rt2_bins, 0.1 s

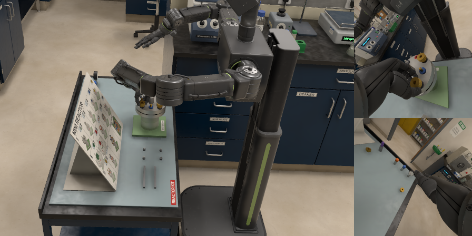R 408 -371 208, 0 -1 -100, 100 1 0, 23, tips 46 87 62, 23 120 82, 4 126 89, -15 122 82, -33 103 72. L 452 38 169, 0 0 -100, 75 66 0, 19, tips 12 -22 105, 21 -54 106, 4 -53 105, -8 -36 47, -18 -35 43. Base. Camera 452 1534 1146, -8 -82 -57, -100 4 8

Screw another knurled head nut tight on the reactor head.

0 128 128 128 128 128 128 181 128 128 128 128 128 128 128 128 128 128 128 128 128 128 128 128 129 128 129 129 128 189 128 129 128 128 128 128 128 128 128 128 128 128 128 128 128 128 128 128
